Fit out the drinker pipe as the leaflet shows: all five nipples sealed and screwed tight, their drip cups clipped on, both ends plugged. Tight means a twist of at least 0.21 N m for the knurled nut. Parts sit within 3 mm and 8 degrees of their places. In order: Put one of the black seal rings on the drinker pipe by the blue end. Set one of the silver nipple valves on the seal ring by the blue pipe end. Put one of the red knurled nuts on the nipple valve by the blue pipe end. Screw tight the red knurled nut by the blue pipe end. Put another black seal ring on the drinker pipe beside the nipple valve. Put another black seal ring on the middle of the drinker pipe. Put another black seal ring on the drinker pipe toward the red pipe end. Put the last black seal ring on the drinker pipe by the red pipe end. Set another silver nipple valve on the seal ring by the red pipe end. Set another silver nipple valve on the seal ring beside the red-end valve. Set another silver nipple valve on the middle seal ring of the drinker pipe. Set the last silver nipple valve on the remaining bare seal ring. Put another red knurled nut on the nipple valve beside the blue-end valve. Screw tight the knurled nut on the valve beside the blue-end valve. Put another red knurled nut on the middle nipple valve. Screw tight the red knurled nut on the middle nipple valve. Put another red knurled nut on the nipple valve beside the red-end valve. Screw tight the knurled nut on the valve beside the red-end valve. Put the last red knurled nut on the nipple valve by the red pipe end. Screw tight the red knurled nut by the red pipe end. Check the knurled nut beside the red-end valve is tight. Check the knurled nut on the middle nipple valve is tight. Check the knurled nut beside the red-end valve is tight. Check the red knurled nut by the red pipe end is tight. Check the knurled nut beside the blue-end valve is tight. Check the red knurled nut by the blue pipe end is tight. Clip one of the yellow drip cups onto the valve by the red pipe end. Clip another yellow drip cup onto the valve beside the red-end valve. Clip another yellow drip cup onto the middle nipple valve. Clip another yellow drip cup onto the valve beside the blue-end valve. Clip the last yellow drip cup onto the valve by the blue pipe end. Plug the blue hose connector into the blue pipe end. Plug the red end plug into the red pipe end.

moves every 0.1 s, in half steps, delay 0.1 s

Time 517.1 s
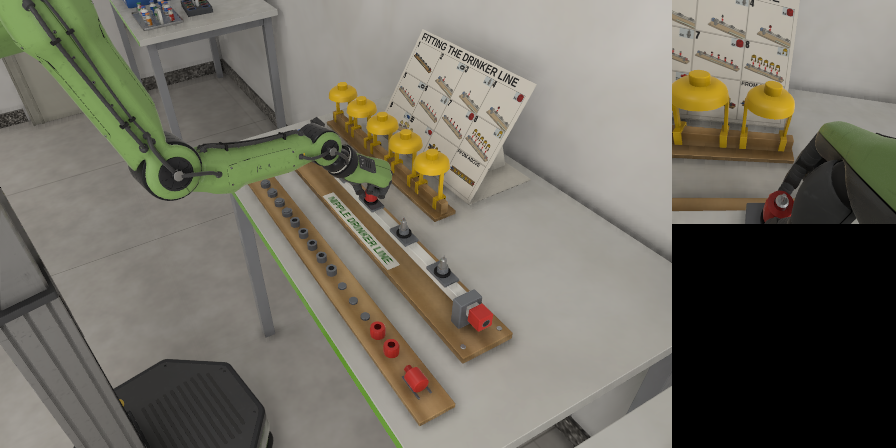C539 R512672482497593536600500508011t516529624i515565625m506545563r490544555e433609420

R499500496521516500500
R501500497515512500500
hold
hold
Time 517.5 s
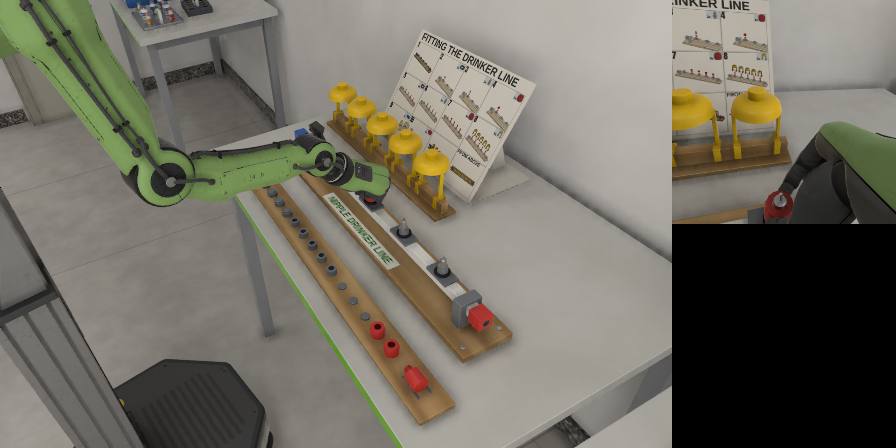C539 R512672482501588548600500497011t516529625i515565625m506545563r490544555e430609417

hold
Rt502508498i501493498
Rt500501500i500501500
Rt500499500i500502500
Rt500498500i500503500
Rt500497500i500504500
Ri500503500
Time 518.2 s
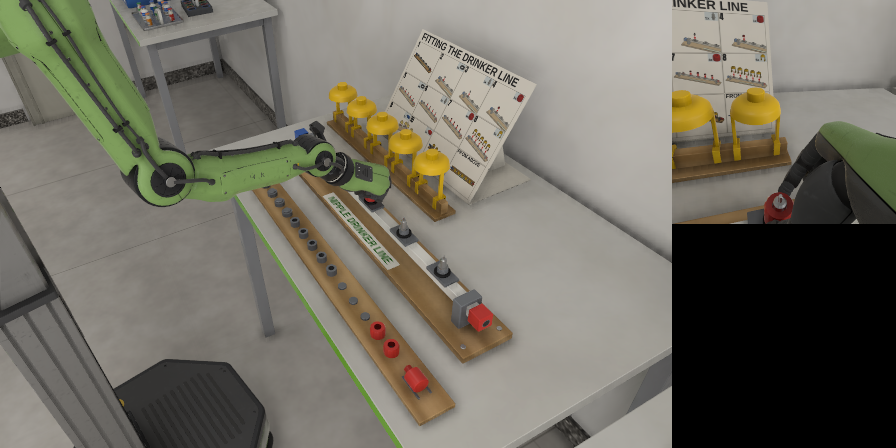C539 R512672482501588548600500497015t515526625i515567625m506545563r490544555e430609417

Rt501498500i500501500
Rt500498499m500499504r500498503
R498500501494496500500i500501500m500499506r500497506
R499500503485490500500m500500506r500498507
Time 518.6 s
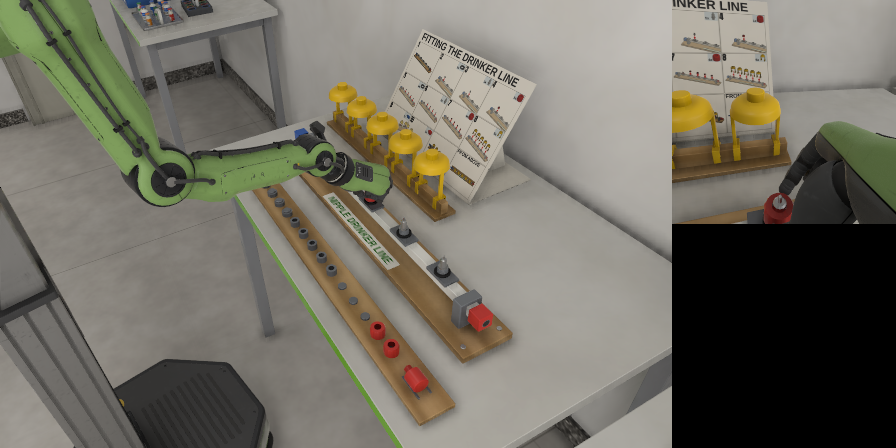C539 R512672482501588547600500497019t516523624i515569625m506545565r490542557e430609417

R500498506479482500500m500500506r500499506
R502498506475478499500m500499504r500500504
R502498506474476498500m500499504r500500503
R500498506474474498500m500500502
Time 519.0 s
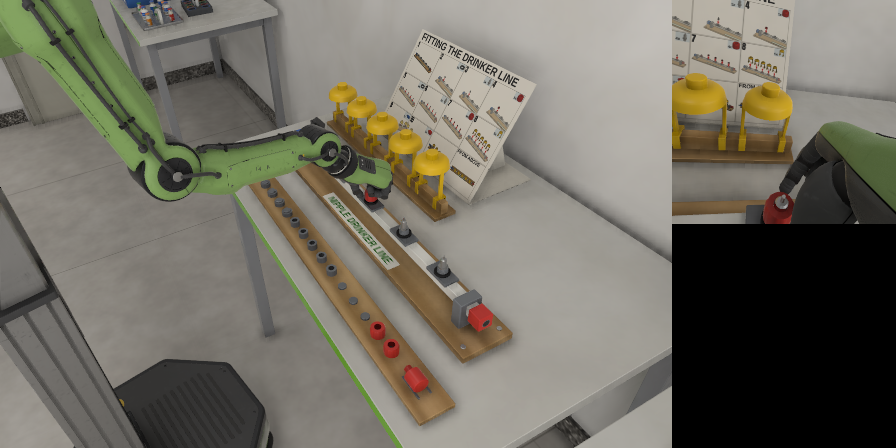C539 R512672482496594533600500510020t515522624i515571625m506544572r490541565e432609419

R498498507476472497500
R499498504477472494500m500500501
R499498504479472494500
R499498504479472494500
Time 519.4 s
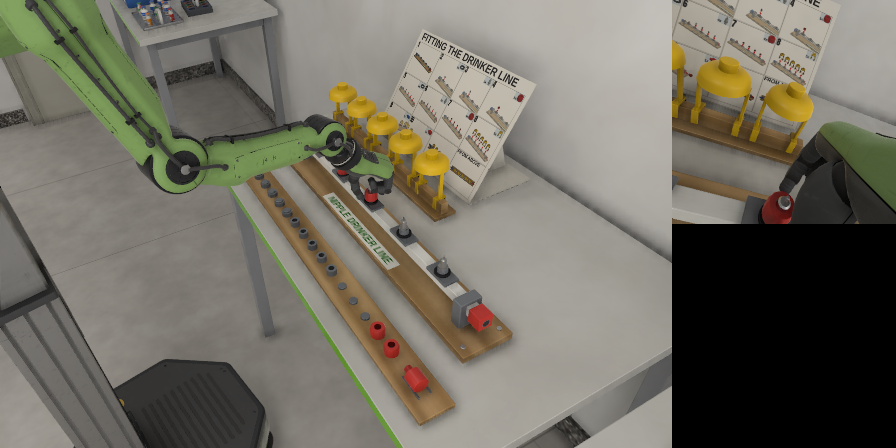C539 R512672482495599516596500529020t515522624i515571625m506544574r490541566e435608423

R499500504481472491500
R499500504482470491500
R497500505482470491500
R497500503482470491500
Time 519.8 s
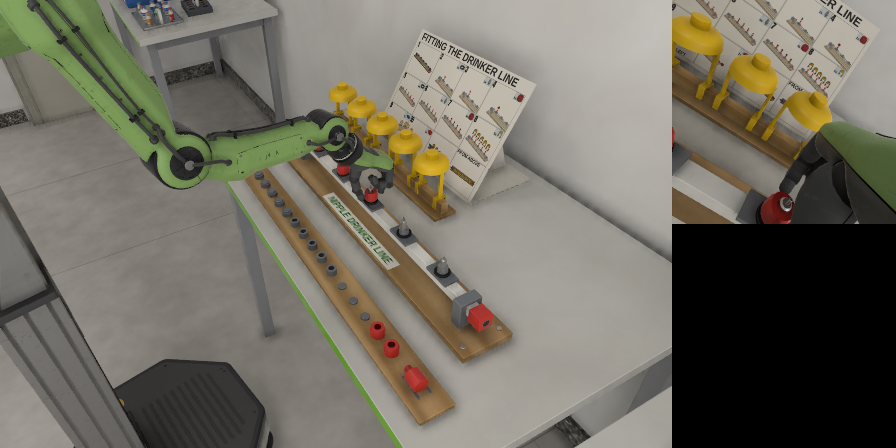C539 R512672483499600502588500548020t515522624i515571625m506543574r490541566e436607425

R497500503484470488500
R497500503484470488500
R496502501484470488500
R496502501485472486500
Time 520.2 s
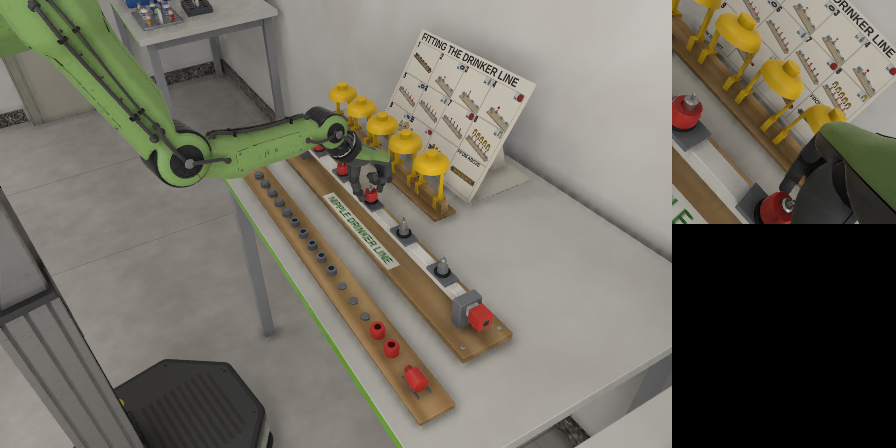C539 R512672483508599490576501566020t515522624i515571625m506543574r490541566e435607426

R494500502487472485500
R494500502487472485500
R494500502486470483500
R496500501488472481500
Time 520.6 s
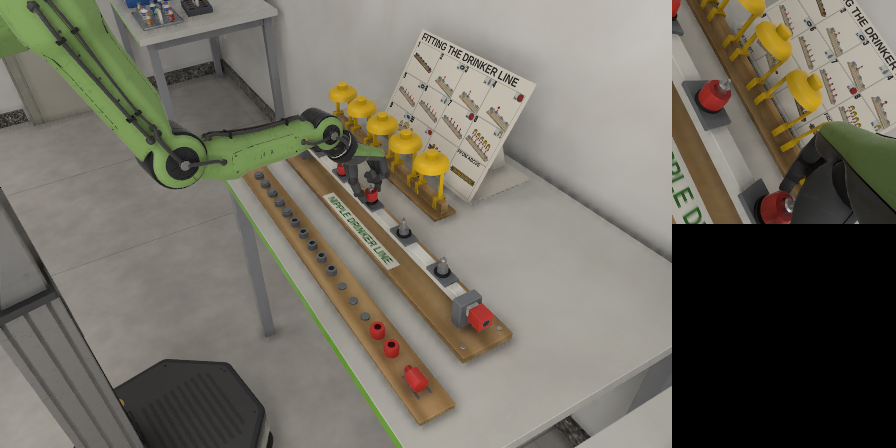C539 R512672483521596483561501579020t515522624i515571625m506543574r490541566e434608426

R496502501488472481500
R496502499488474481500
R494502500489474478500
R494502500491474478500
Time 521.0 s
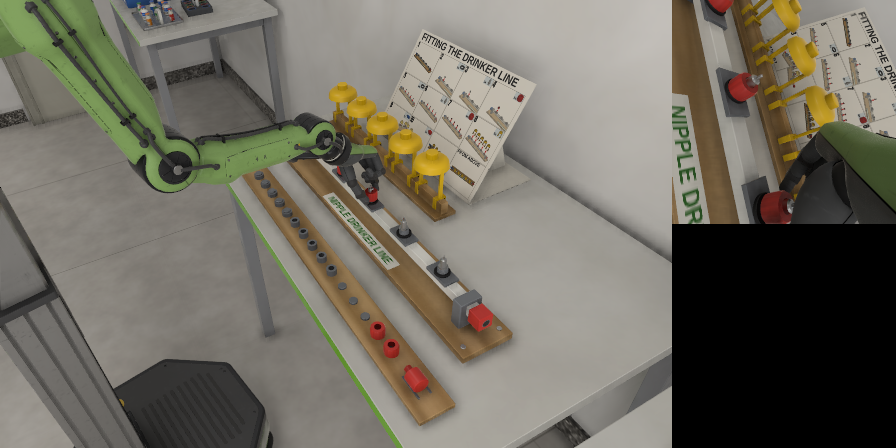C539 R512672483537591481544501590020t515522624i515571625m506543574r490541566e431609425

R494504500491476478500
R496502501494480479500
R497504499495486485500
hold
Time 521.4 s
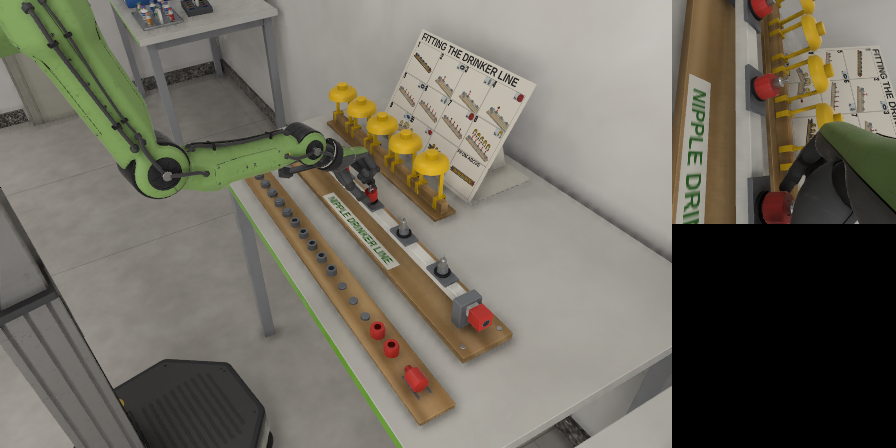C539 R511672483554583483529500596020t515522624i515571625m506543574r490541566e427610423

R500500500499498498500
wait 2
Rt500504500i500496500
hold
Ri500496500
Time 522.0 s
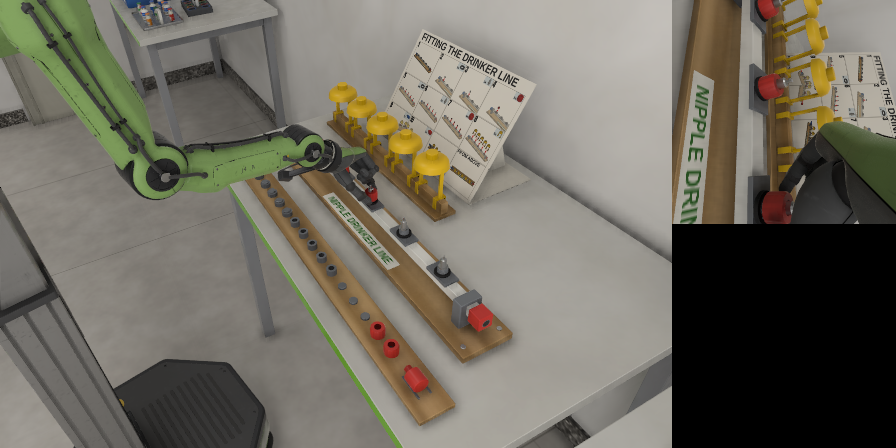C539 R512672483556582484527501596017t515524624i515569625m506543574r490541566e426610423

Rt500503500i500496500
Ri499501500
Rt499503501
Rt500499500i500498499
Rt500505499i501491499m500500499r500500499
Rt501511497i502486497m500500497r500500497
Rt501514496i502484495
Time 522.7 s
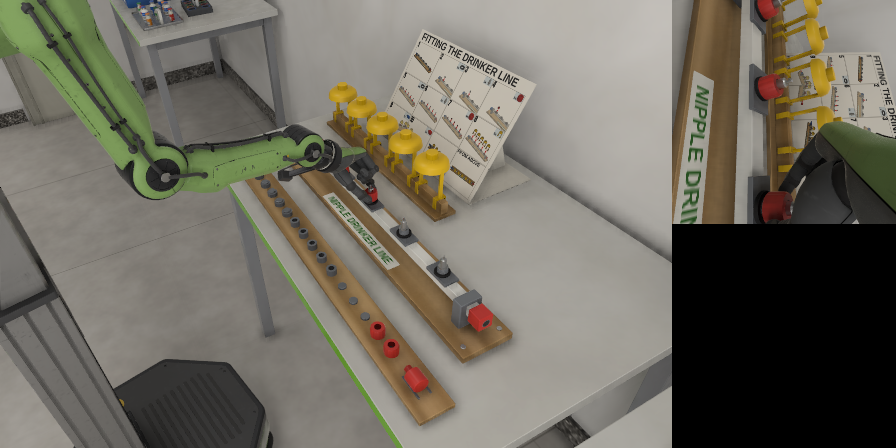C539 R512672483556582484528500596012t515528624i515566625m506543574r490541565e426610423

R500500500501504504500m500500497r500500497
R502500499504510511500t501515496i502484496m500500497r500500497
R504498499505516517500m500500497
R504498499506520521500t502515496m500500497r500500497
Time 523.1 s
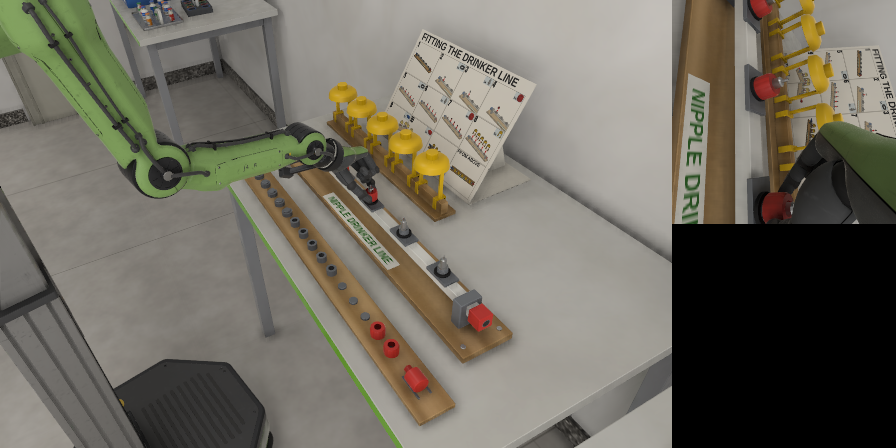C539 R512672483551584483532500595011t515529624i515565625m507544570r490541561e427610423

R504498501509524522500i503484495m500500497
R506500500511526522500m500500497r500501497
R506500498510526520500
R504498499510526520500t502515496i502485495m500500497r500501498
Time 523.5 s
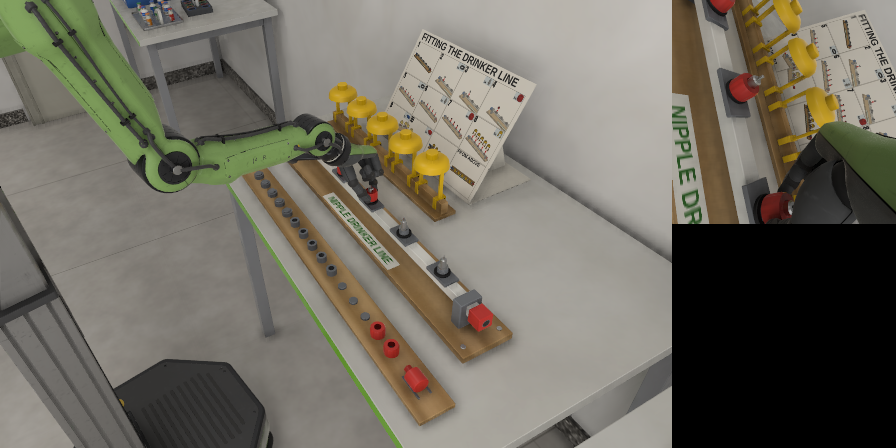C539 R512672483534592482547500588011t515528624i516564625m507544566r490541558e431609425

R504498499510526518500
R504498499512526517500
R504498499513526515500m500501499r500501499
R504498499513528515500
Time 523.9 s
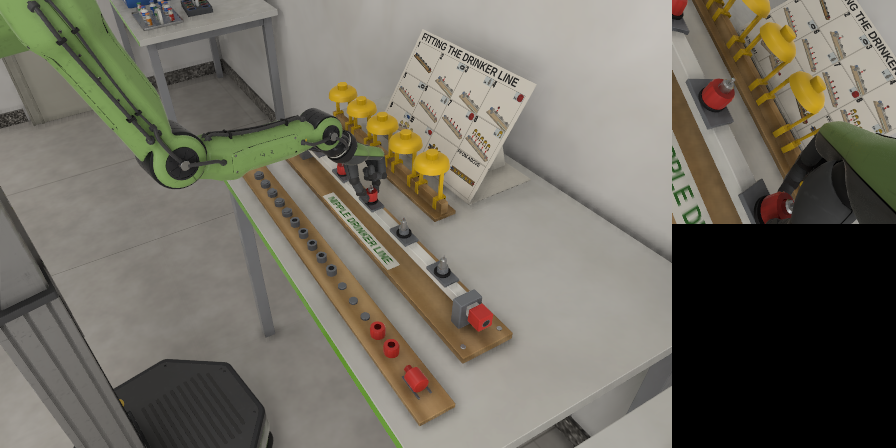C539 R512672483519597484563500578011t515528624i515565625m507544563r490542556e433608426

R504500499513528515500
R504500499513528515500
R501500497514528512500
R501500497516528512500
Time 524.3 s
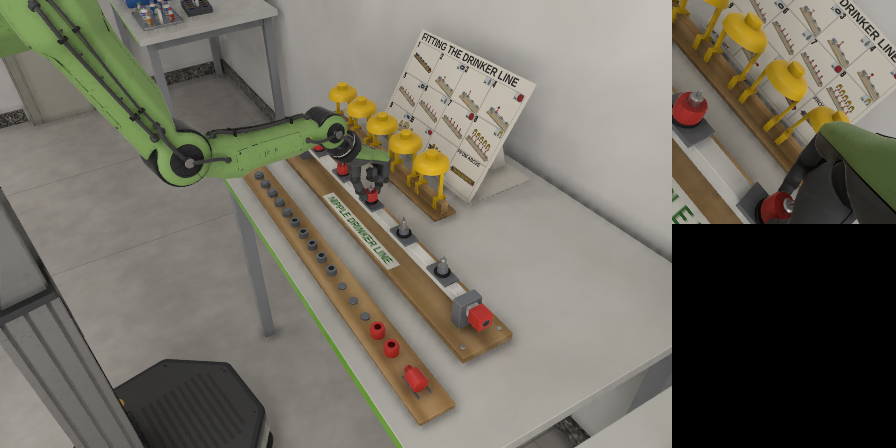C539 R512672483506599491577501564011t515528624i515564625m507545563r490543556e435607426

R501500497516528510500
R501500497516528510500
R501500497516528510500
R501500497518528509500
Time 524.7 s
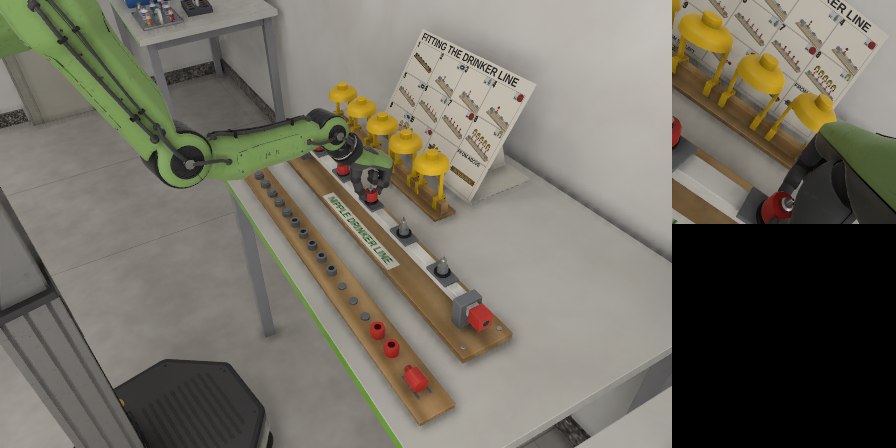C539 R512672483498600502588500548011t515528624i515564625m507545563r490543556e436607425

R501500496519528507500
R501500496519528507500
R501500497519526507500
R499500496521526506500
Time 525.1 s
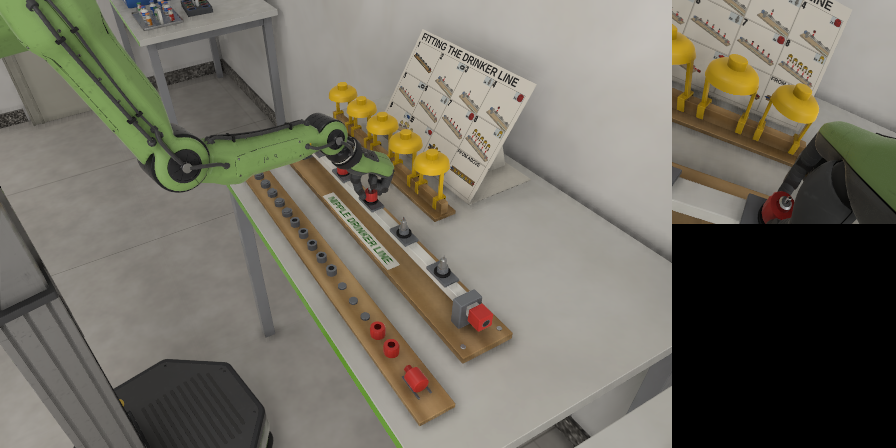C539 R512672483495599516596501529011t515528624i515564625m507545563r490543556e435608423

R499500496522526504500
R499500496522524504500
R499500496524524503500
R499500496526524502500
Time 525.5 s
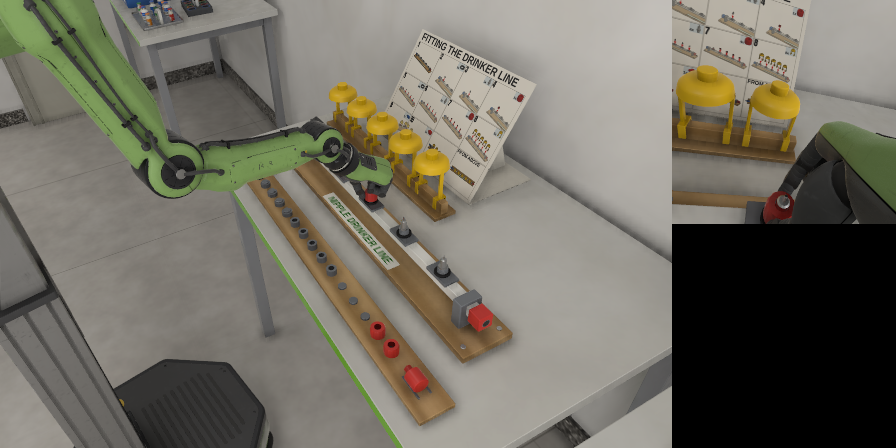C539 R512672483496595531599500512011t514528624i515564625m507545563r490543556e433608421

R499500496523520501500t504516496
R499500496521516500500
R499500496515512500500
hold
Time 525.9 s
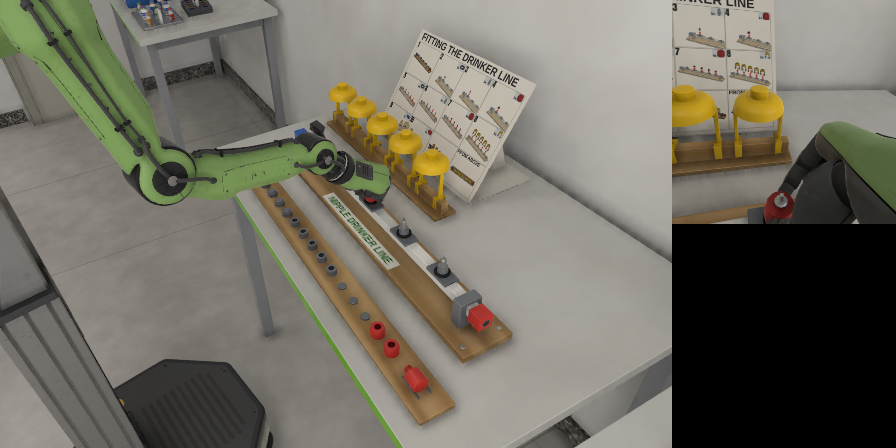C539 R512672482501589546600500498011t515528624i515564625m507545563r490543556e431609418

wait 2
Rt502508498i501493498
Rt499500500i500499500
Rt500499500i500501500
Rt500498500i500503500
Rt500497500i500504500
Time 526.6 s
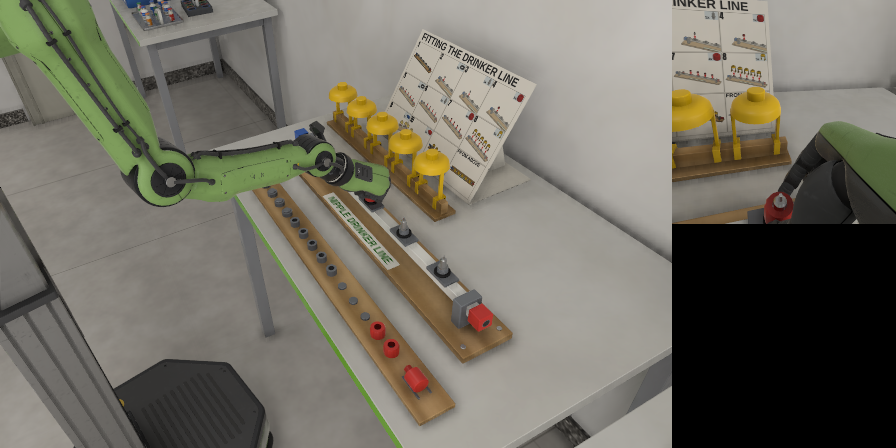C539 R512672482501588548600500497014t515526625i515566625m507545563r490543556e430609417

Rt500496500i500504500
Ri500502500m500500502r500499502
Ri500501500m500499506r500499505
Rr500497506
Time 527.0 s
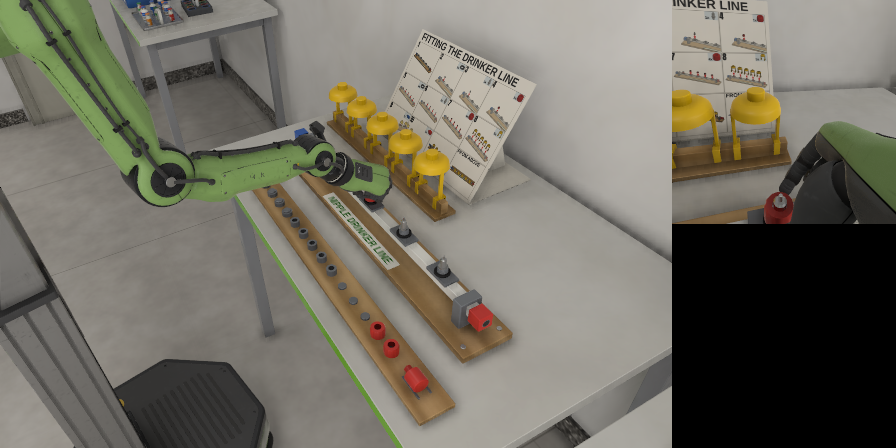C539 R512672482501588548600500497020t515523625i515570625m507545564r490542557e430609417

Rt501500500m499500506r500498506
R499500503496496499500m499500506r500499505
R501500504485488500500
R502498506479482498500r500500502
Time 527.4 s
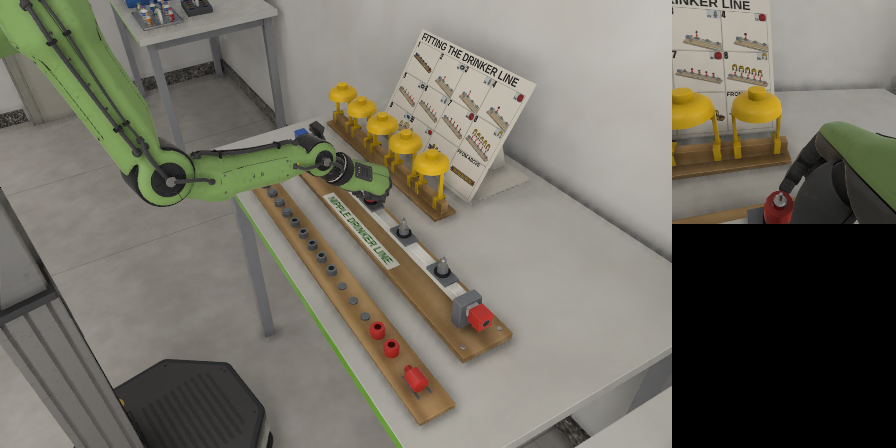C539 R512672482500589546600500499020t515522625i515571625m506543572r490540564e430609417

R502498506475478499500
R502498506474476498500m500500501r500500501
R502498506474474498500
R499498504476474497500
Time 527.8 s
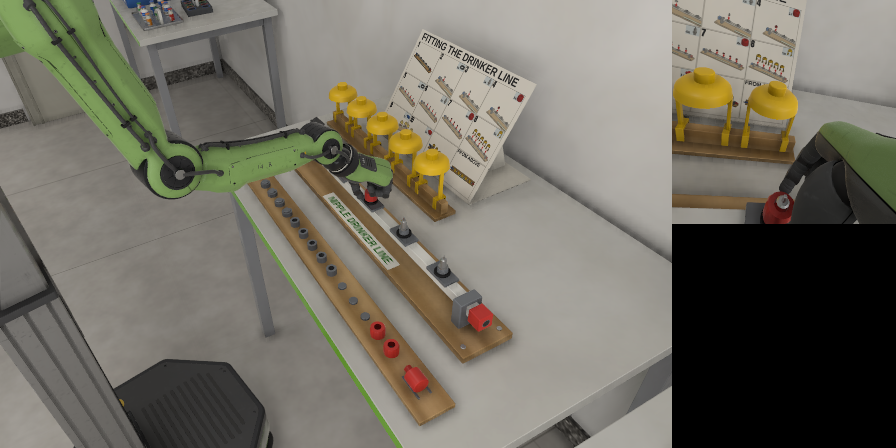C539 R512672482496596529599500515020t515522625i515571625m506543574r490540566e433608420

R499498504477472494500
R499500504479472494500
R499500504479472494500
R497500505481472493500
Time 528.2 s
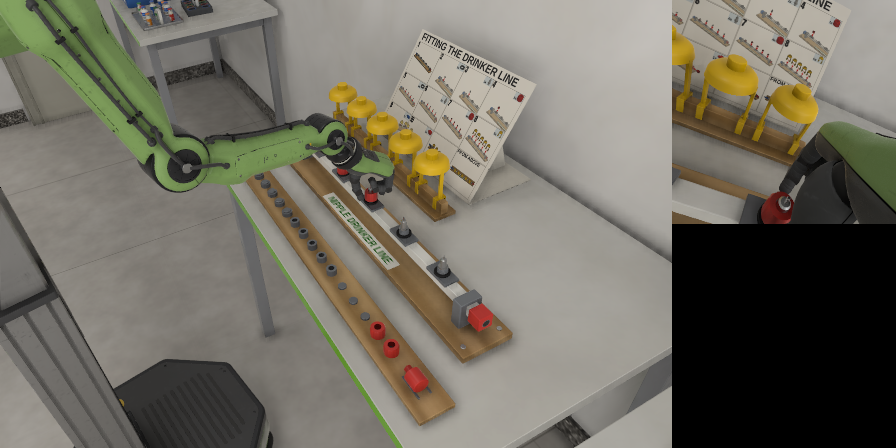C539 R512672483495599512594500534020t515522625i515571625m506543574r490540566e435608423

R499498504481470491500
R499498503482470491500
R499498503482470489500
R497500503484470488500
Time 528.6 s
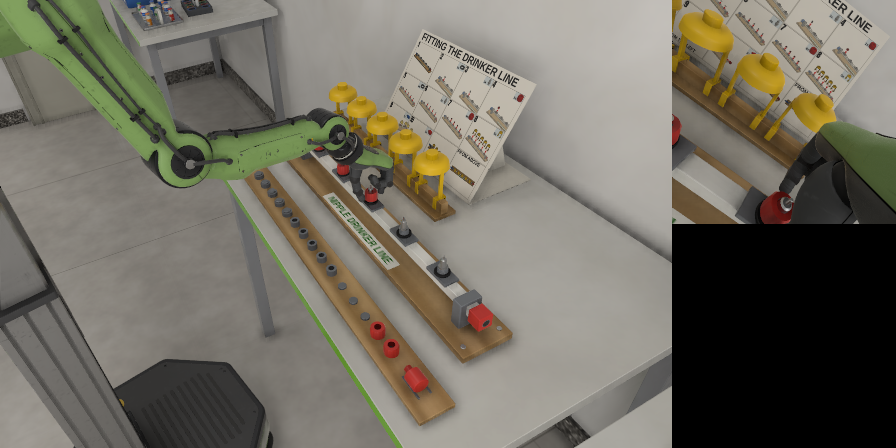C539 R512672483500600498585501553020t515522625i515571625m506543574r490540566e436607425

R497500503486470488500
R494500502486472488500
R494500502486472488500
R495500504485470486500
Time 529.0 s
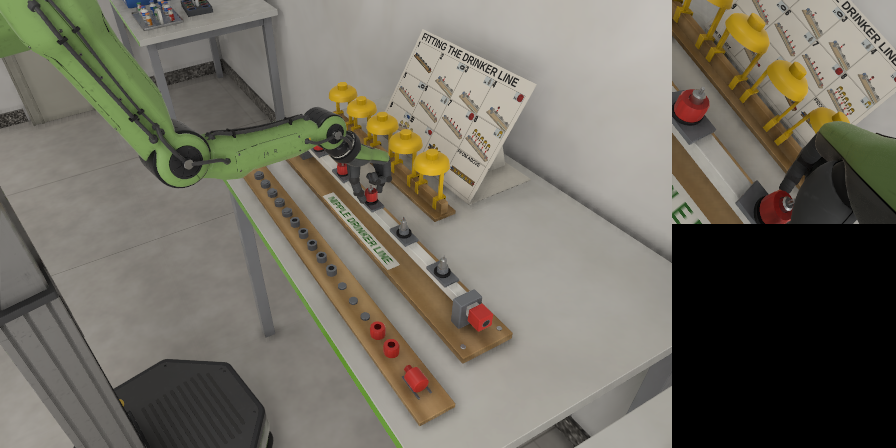C539 R512672482511599488572500569020t515522625i515571625m506543574r490540566e435607426

R497502503486470483500
R496502501486472483500
R496502501486472483500
R496502501488472481500
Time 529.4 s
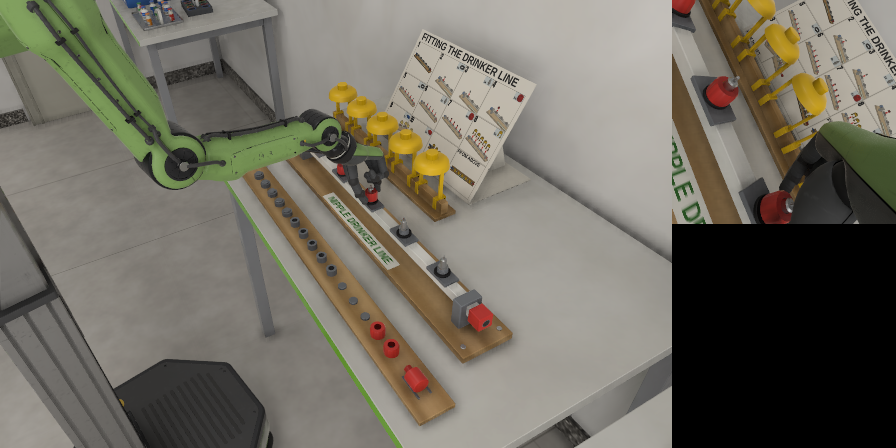C539 R512672483525595482556501583020t515522625i515571625m506543574r490540566e433608426

R496502499490474480500
R496502499489474478500
R496502499491474478500
R494504500491476478500
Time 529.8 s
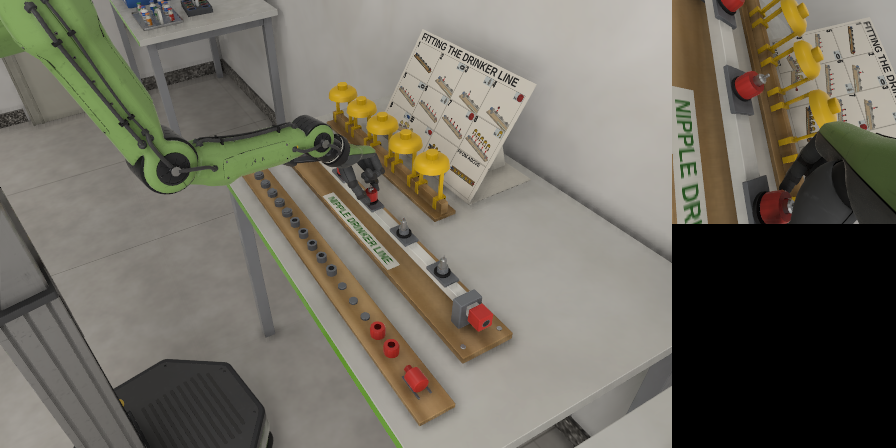C539 R512672483542589481539501592020t515522625i515571625m506543574r490540566e430609425

R494502500494480479500
R496502499495486485500
hold
R500500500499498498500
